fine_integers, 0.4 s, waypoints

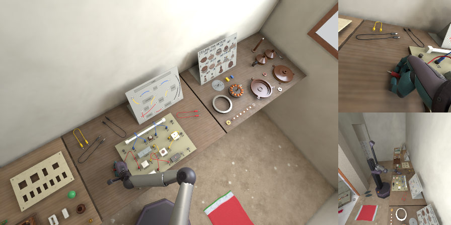R 562 205 -2, 2 41 -91, 100 -6 0, 8, tips 17 31 106, 18 63 108, 7 43 74, -10 40 66, -21 39 60. Base. Camera 355 14 1323, 35 -20 -91, -31 -95 9
56156,20507,-190,-20545,-19298,-4339,777,1742,3052,10622,1778,6313,10821,657,4345,7400,-1003,3993,6571,-2137,3880,5976,0,0,0

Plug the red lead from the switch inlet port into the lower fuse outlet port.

56238,20146,-177,-20698,-19123,-4484,744,1737,3050,10577,1728,6254,10803,654,4327,7342,-1006,3986,6571,-2072,3862,5945,14,-9,-1
